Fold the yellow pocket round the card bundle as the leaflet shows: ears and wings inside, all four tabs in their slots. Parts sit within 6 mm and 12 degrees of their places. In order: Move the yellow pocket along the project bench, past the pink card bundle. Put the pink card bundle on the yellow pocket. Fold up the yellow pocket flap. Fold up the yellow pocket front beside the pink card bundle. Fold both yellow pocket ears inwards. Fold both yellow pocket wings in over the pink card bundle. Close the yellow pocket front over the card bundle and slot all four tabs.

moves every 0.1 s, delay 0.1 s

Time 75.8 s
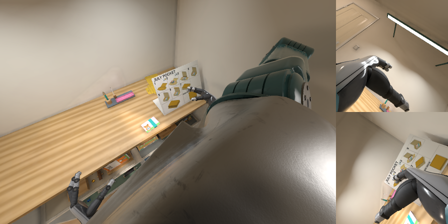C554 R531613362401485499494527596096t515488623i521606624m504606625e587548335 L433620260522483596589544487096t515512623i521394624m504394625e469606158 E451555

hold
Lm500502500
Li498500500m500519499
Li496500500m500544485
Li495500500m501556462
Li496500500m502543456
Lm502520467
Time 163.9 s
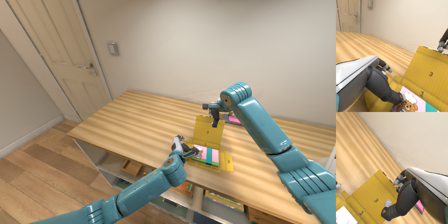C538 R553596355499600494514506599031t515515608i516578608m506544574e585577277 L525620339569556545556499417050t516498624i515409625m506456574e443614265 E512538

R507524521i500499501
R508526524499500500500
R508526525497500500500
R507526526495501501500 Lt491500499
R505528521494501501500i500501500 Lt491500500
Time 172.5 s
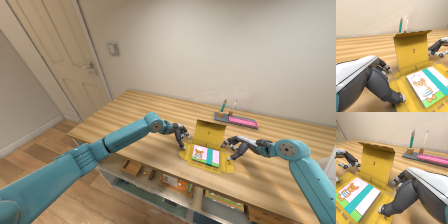C538 R569621329436576495514518597049t516503624i515590625m506544574e603600237 L522621343552577462460482410049t515497624i515409625m506456574e427588299 E512538

hold
hold
R498499490 L499499493
R496498481 L497498485
R495495481 L497495483
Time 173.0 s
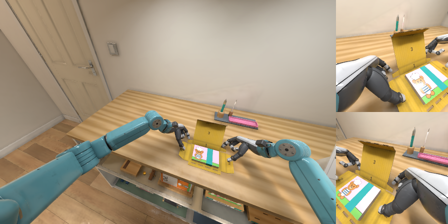C538 R569621327436577495514519597049t516503624i515590625m506544574e603600236 L522621342550577459457481412049t515497624i515409625m506456574e427588299 E512538

R494493486 L498493486
R491494492 L502493488
R489495494 L506494489
R488496497 L509496491
R489498500 L509498493
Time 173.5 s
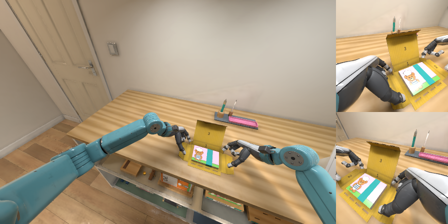C538 R565618320436577495515519597049t516503624i515590625m506544574e604601231 L523618334550577459457481412049t515497624i515409625m506456574e424589298 E512538

hold
R498498500 L501499498
R503494495i502501500 L496494496
R509490490501499500500t500501500i502498497 L491490494501499500500
R509491490507495498500t500505494i501495493 L493493490504492501500
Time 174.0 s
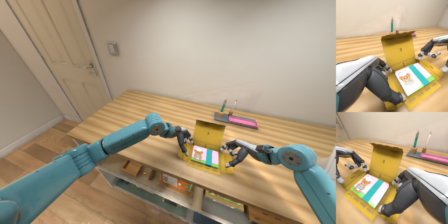C538 R563616319436577495515519597049t516503624i514590625m506544574e604601231 L524616332550577459457481412049t515497624i515409625m506456574e424589298 E512538

R504494494515490496500t500506499i500496501 L500500485508485502500
R506494499524484494500t500513499i500489501m500500498 L508506484511479504500
R509493502530480493500t500499498i500499497m500500501 L512510487512476505500
R511494503532479492500t500503499i500497499m500499500 L512512491510478504500e526520487
R510497503533480491500t501509500i501491498m500500498e496505488 L511514494507482502500e523515488
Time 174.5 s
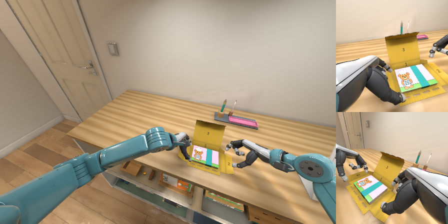C538 R567612317443581508493486599034t516513622i515580623m506544573e608599222 L525617326553584487485493401049t515497624i515409625m506456574e427596292 E512538

R507502502533479491500t500496499i500503498m500500501e489509492 L507513497504490501500
R504506499533479491500t500499498i500502499m500500501e485512497 L503511499
R501510497531480492500t500505497i500497499m500500499e483513500 L501509500
R499513496528482493500t501518495i502484497m500500497 L500507500
R498513496520487494500t500514497i501486497 L500505499
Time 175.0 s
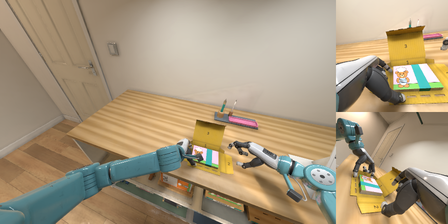C538 R571613319447577535455439565034t516513620i516581620m506543574e602604219 L528623325553585501502500400050t515497624i515409625m506456574e433601288 E512538

R497512498511493496500t500505499i500495499m500500497 L500506499
Rt500494494i500503490m500500503
R500503500501499500500t500491491i499509490
Rt499487497i499514497 Lt498499500
Rt501487504i498515508
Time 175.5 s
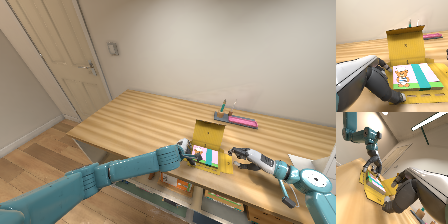C538 R570618318446572544444430545020t516522613i517570610m506543573e598607220 L528623326553585501502500400050t516497624i515409625m506456574e432601288 E512538

R500500501t499490507
Rt501494504 L501505500
Rt498498501i500501502 Lt497499501
R501497500t499496505i500503505 Li500501501
R501493500t499498503i500500501
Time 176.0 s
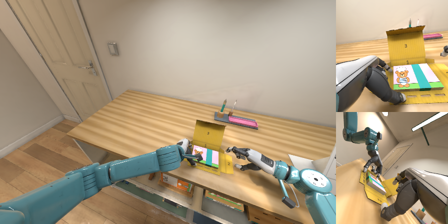C538 R570618318445572544444430545042t516508617i515586618m506543574e598607220 L528623326553585501502500400050t516497624i515409625m506456574e432601288 E512538

R501494500t500501499i500499498 Lt497499500
Lt498498500i500504500
R500504500 Lt499490500i500512500m500500498
R500508501 Lt500479500i501522499m500500497
R500507501 Lt500475499i501524498
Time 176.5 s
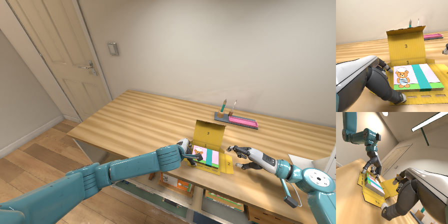C538 R570616318446572544444430545041t515508617i515586618m506543574e598607220 L528623326553585501502500400049t516498625i515411626m506456574e432601288 E512538

Lt499483499i501516499m500500497
R500500500 Lt500495499i500501497m500500497
Lt499504500i499490499m500500497
Lt499506500i499489499m500500497
R497503499 Lt499507500i499490500m500500497
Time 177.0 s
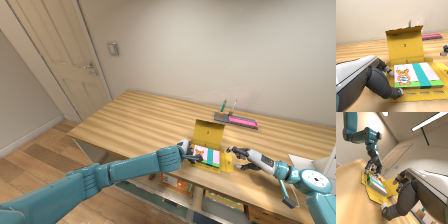C538 R570618318445572544444430545041t515508617i515586618m506543574e598607220 L528623325553585501502500400029t517485625i516426623m506456569e432601288 E512538

R495505497 Lt498507499i499490502
R494503499 Lt498507499i499491502m500499500
R494502501 Lt498507500m500500502
R494501502t501498500 Li500493501m500500503
R495501502 Lt499507500m500501503
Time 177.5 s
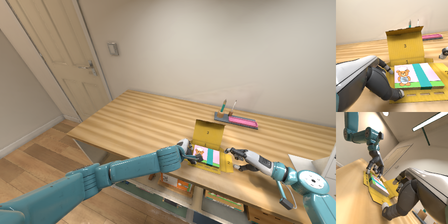C538 R568619317446572544444430545040t515509617i515586618m506543574e597608219 L528623326553585502502501400038t516489624i516417625m506456567e432601288 E512538

R495502502 Lm500500503
R495502502 Li499496500
R495500502t502500501 Lm500500502
R495497502
R496494502t503501500
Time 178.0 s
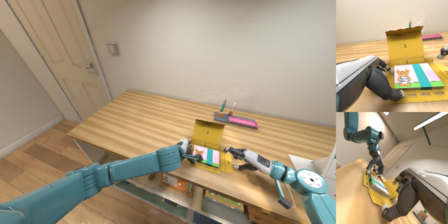C538 R567618318446572543443431545043t514507617i515586618m506543574e597608220 L528623326553585502502501400040t516489625i516413626m506456571e432601288 E512538

R495491502t503503500 Lm500500501
R493490502 Lt499507500
R491490503t503504499
R489491504t503503499
R489493504t502502499
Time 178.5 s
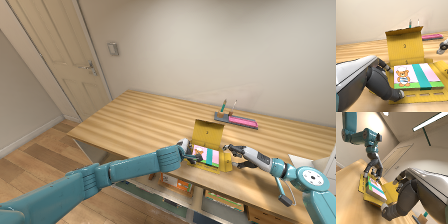C538 R565614318446572543443431545042t515508618i515586618m506543574e597607220 L528623326553585502502501400040t516490625i516412626m506457573e432601288 E512538

R492496503
Lm500500501
hold
Rt500499500
hold
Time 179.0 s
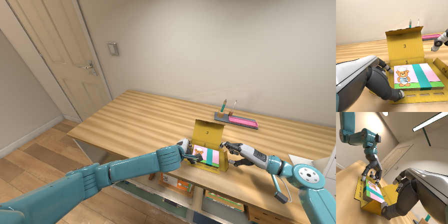C538 R561612319446572543444430545040t517510617i515586618m506543574e597607221 L528623326553585502502501400041t516490625i516412626m506457573e432601288 E512538

Rt499499501
Rt499499501
R501501501
Rt499499500
hold
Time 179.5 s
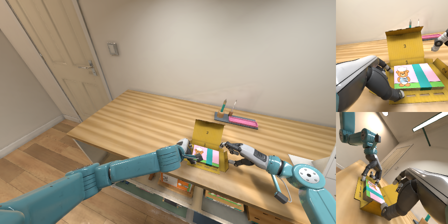C538 R561612319446572543444430545041t516508618i515586618m506543574e597607221 L528623326553585502502501400041t516490625i516412626m506457573e432601288 E512538

Rt499500500
Rt499500500
hold
R500498503 L500501497t499507500i499497500
R500495507 L499496495
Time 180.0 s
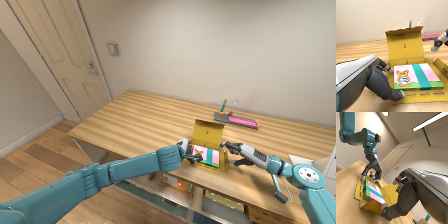C538 R561612320446572543444430545042t515508617i515586618m506543574e597607221 L528623326553585502502501400041t516490625i516412626m506457573e432601288 E512538

R496497510 L497494496499497500500t499508499i500496499m500500501
R491502511 L495495499500492500500
R489508511 L496500501500492500500
R490513510 L498505501i500499500
R492514508t501500500 L499507501
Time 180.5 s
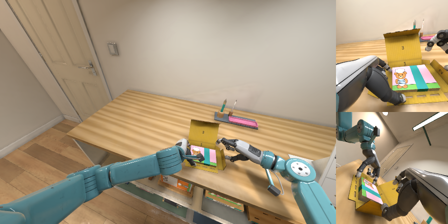C538 R558612324445572543444430545042t515508617i515586618m506543574e595608226 L526621325553585505510500401051t515498624i515408625m506457574e434602287 E512538

R493512505 L499506500
R495508502t501501500
R495505502 Lt499501501
R495503502
R495501502
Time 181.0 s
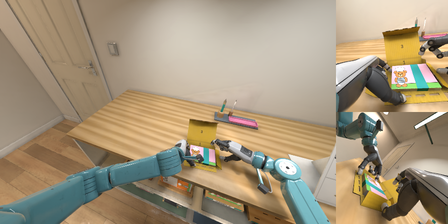C538 R555617327446572544444430545041t515509617i515586618m506543574e592609228 L526623325553585506511500401052t516499624i515407625m506457574e433602286 E512538

R495501501500500500500
R495502501
R495502501t502499500
R496502501 Li500502501
R498502500t503499500 Lt499500500i500503501m500500498
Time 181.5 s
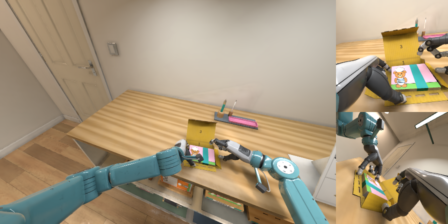C538 R554617328446572544443431545041t514509617i515586618m506543574e592609229 L526623325553585506511500401052t516499625i515407625m506457574e433602286 E512538

R501501499 Li501503500m500500497
R501500499
Rt503499500 L501503499m500500498
hold
hold
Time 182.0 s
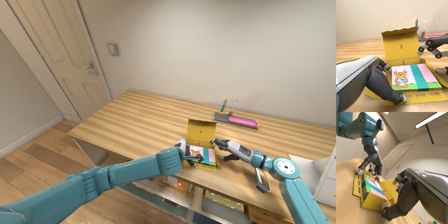C538 R554617327446572543443431545041t515508617i515586618m506543574e592609228 L526623325553585506511500401052t516499625i515409625m506457571e433602286 E512538

R507501499 Lt499499500i500500501
R514500497t502498503i501502504
R521495494t501494507i501502507 Lt499500500
R523492493499500498500t498497506i500502503 Lt499499500i500501500
R519496492493497490500t498496505i500504504 L499499499
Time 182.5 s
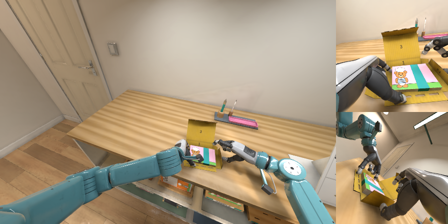C538 R559616326446572544444430545045t517505620i515588622m506543574e594608227 L526623325553585506511500401051t516499625i515409626m506457571e433602286 E512538

R513502491487494481500t501495502i500507502 L497495499500499501500
R509504493484494476500t502495501i500507502 L494493499500493500500
R506503495483494475500t501496500 L491494498500489500500t500499500
R503503497484494476500t498498500 L491499497500491500500t500501499i500497499m500500503
R502503499485494477500 L493504498t501500500i500500499m500500502e496501498
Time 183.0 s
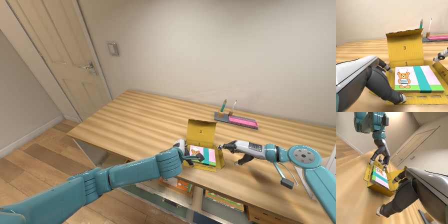C538 R567617321471593521422464551056t518498625i515596625m506543574e607597233 L523621324552585510520500402050t515498625i515410626m506457571e434603285 E512538

R500504500487495481500 L496507499t500501500i500498500m500500503
R500505501490497486500 L498506500t500501500
R500508500495498492500 L500505500
R499510500 L500504500
R498508500
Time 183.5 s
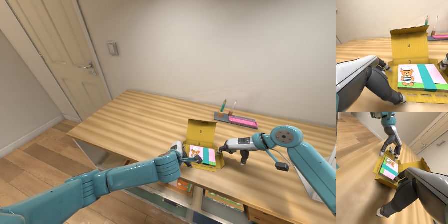C538 R569620320500600500412500548058t515497625i515596625m506543574e609590245 L521623324551585512523500403052t515499625i515408626m506457574e433604284 E512538

R496505501
R495502502
R494501502 Li499500499
R495500501
R495500501
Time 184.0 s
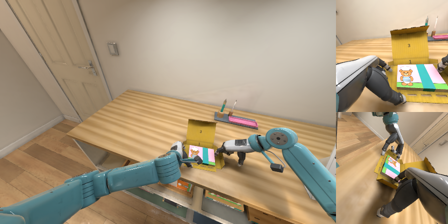C538 R567622320500600500412500548057t515497625i515596625m506543574e607592245 L521623324551585513523501403053t515499625i516407626m506457574e432604284 E512538

R496500501
R497500501
L500502500
R500500500
R503498500
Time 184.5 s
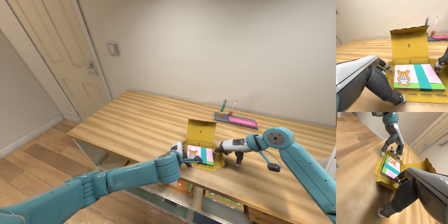C538 R565622321500600501412500548057t515497625i515596625m506543574e607592246 L521623324551585513523501403053t515499625i515407625m506457574e432604284 E512538

R505497499 Li499501501
R504498499
hold
Li499501500
hold
R501500500
R503496497499500499500
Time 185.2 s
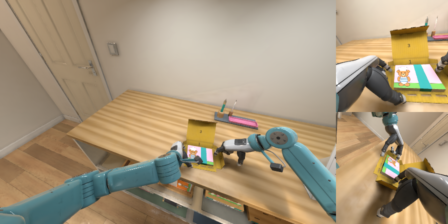C538 R566622320500600501412500548057t515497625i515596625m506543574e608591246 L521623324551585513523501403053t515499624i515407626m506457574e432604284 E512538

R506492494499500498500
R510491493499500498500
R512494493498500498500
R512498495
R512501497499500498500
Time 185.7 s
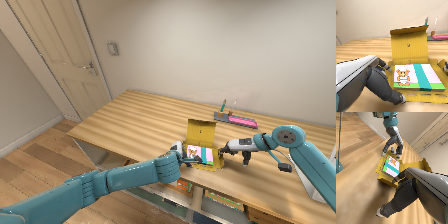C538 R570618317503600499412503548057t515497625i515596625m506543574e610589244 L521623324551585513523501403053t515499624i515407625m506457574e432604284 E512538

R511504498499500498500 Li498502500
R509506499499500498500
R507507499
R505507500
R503504500
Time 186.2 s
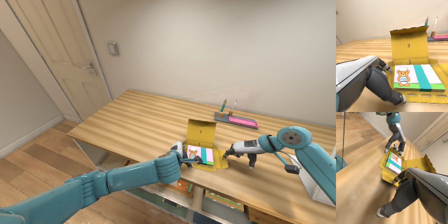C538 R576620316506600497412506548058t515497625i515596625m506543574e612588242 L521623324552585513523501403052t515499624i515407625m506457574e432604284 E512538

R500501500
R497497501502500503500 Li499501500
R494494502504500508500
R491490504508501515500
R489488507512501521500 Li500502500
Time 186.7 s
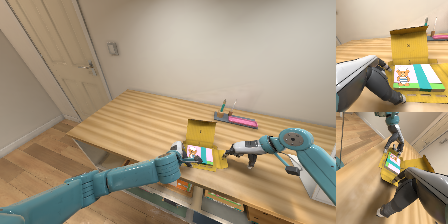C538 R575620317500600500412500548058t515497625i515596625m506543574e612589241 L521623324552585513523501403052t515499625i515407625m506457574e432604284 E512538

R489488508514501524500
R490490507514501525500
R491492506514501524500
R492493505513501523500
R494495505512501520500
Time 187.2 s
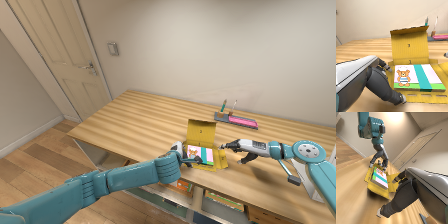C538 R568614321460588523423453544058t515497625i515596625m506543574e607597233 L521623324551585513523501403052t515499624i515407625m506457574e432604284 E512538

R495498504510501517500t500501500i500497500 Li499501500
R498503501506501510500t500504500i500494500
R501508499t500506500
R500513499t500508496i500494496
R498516500499500500500i500494493
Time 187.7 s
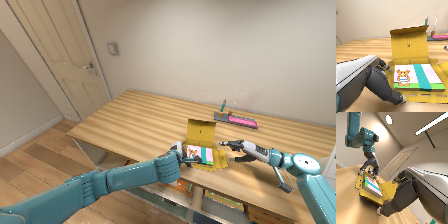C538 R565613322440572536438430536052t516501625i515591625m506543574e600604230 L521623324551585513523501403052t515499624i515407625m506457574e432604284 E512538

R498511501t500503496
R499504500t500502498i500500501
Rt500504501i500497502m500500499
Rt500501498i500500499m500501500
Rt499500497m500501500 L500501500
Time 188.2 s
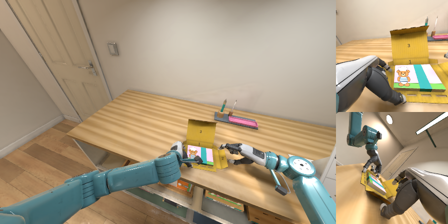C538 R565617322440572536438431537042t516508621i515586622m506543574e598605230 L521623324551585513523501403053t515499625i515407625m506457574e432604284 E512538

Rt498498497m500500501 L499496499
Rt500499498 L499489499500502500500i499502501
Rt500500499m500499500 L498482502506509500500i500500501
L496479504513517501500i501499500
L493477506518524500500e462481513
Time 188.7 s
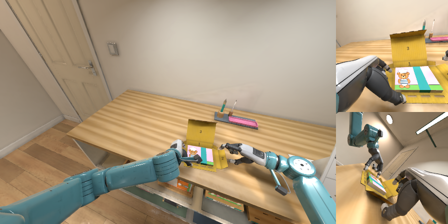C538 R565617322440572535438431537042t515508618i515585618m506544575e598605230 L521619324552585513518504402052t515499624i514408626m506457574e431603285 E512538

L491476508521528500500e454474512
L489479508522530500500e451470508
L488481508522530500500e453468505
L487487509522530500500e457467503
L486491510523531500500
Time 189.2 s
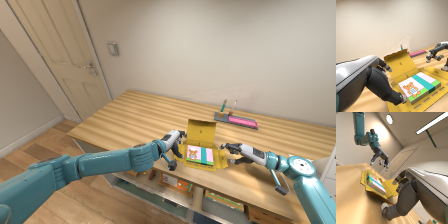C538 R565617322440572536438431537041t515508617i515585618m506543574e598605230 L516607328558580516470540414052t515499625i515407625m506457574e408589290 E512538

L486496509523531500500
L486501508522530500500
L489508507521528500500
Rt500498502i500503504 L492514505519526500500
R501495500t501497505i500503505 L496517502514520501500
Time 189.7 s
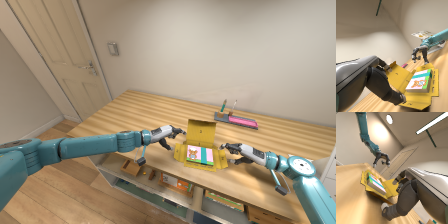C538 R565617322440572536438431537041t515508617i515585618m506543574e598605230 L510606332566574515434566464052t515499625i515407625m506457574e396573293 E512538

R502492500t501499503i500499499 L500517500508512501500t500498500i500503500
R501496500t500502498 L501515499503506500500t500496498i500504498
R500503500 L500514499t500494500i500506500m500500499
R499506500 L501512500500500500500t500499500i500502497m500499500
R499505500 L502511500t500498497i500503494m500500501
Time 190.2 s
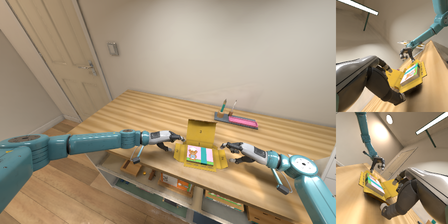C538 R565616322441572536438431537041t515508619i515585619m506543574e599605230 L509614332569572511429569489047t515496624i515412624m506457574e399573296 E512538

L502507500t500494496i500504498m500500501
Lt501485499i501513500m500500498
Lt502476497i502521498m500500497
Lt502479496i502521495m500500497
Lt499510496i499489497m500500502
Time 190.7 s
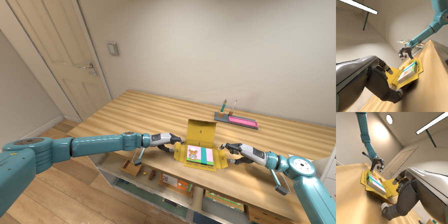C538 R565617322440572535438431537041t515509617i515585618m506543574e598605230 L510617332568572511429569489026t516482622i516425622m506456573e400576295 E512538

Lt499513502i499487502m500500501
Lt498508503i499493500m500500499
L500496500t498499502i500502500m500500499
L499490500t500507501i500494499m500500501
L499491500t500509495i499491499
